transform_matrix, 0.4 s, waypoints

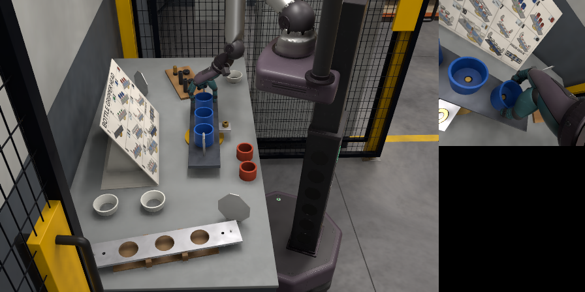R 380 26 107, 0 1 -100, 94 34 0, 62, tips 16 6 125, 24 84 125, 7 83 126, -10 42 56, -22 42 51. Base. Camera -188 1324 1033, 28 -72 -63, -93 -36 0
matrix: -0.339 0.941 -0.004 0.380 0.941 0.339 0.008 0.026 0.009 -0.001 -1.000 0.107; gripper: 0.062; thumb: 0.016 0.006 0.125; index: 0.024 0.084 0.125; middle: 0.007 0.083 0.126; ring: -0.010 0.042 0.056; little: -0.022 0.042 0.051
base: 0.000 0.000 0.000

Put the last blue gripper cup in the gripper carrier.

matrix: -0.338 0.941 -0.004 0.380 0.941 0.338 0.007 0.026 0.008 -0.001 -1.000 0.100; gripper: 0.048; thumb: 0.016 0.024 0.124; index: 0.023 0.076 0.125; middle: 0.007 0.074 0.124; little: -0.021 0.042 0.051
